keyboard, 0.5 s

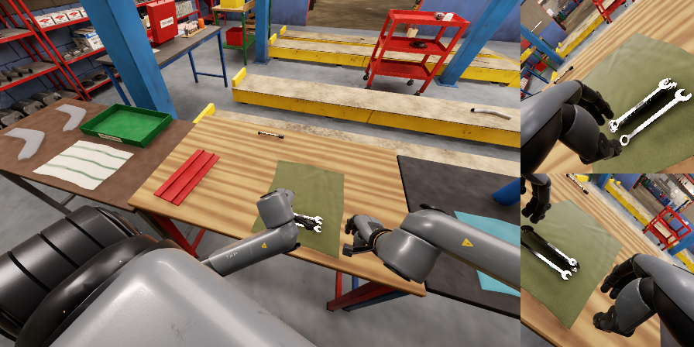R 269 550 215, 0 100 0, 23 0 97, 32, tips 17 23 124, 26 71 125, 6 72 125, -15 72 121. L 81 580 321, 0 100 1, -31 0 -95, 34, tips 17 -22 124, 26 -72 124, 6 -72 124, -13 -40 67. Base. Camera 651, 0 76 65, 100 0 0

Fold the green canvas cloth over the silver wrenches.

R> a37 f39 w14 e5 z2 L> a53 f12 s16 e1 x1
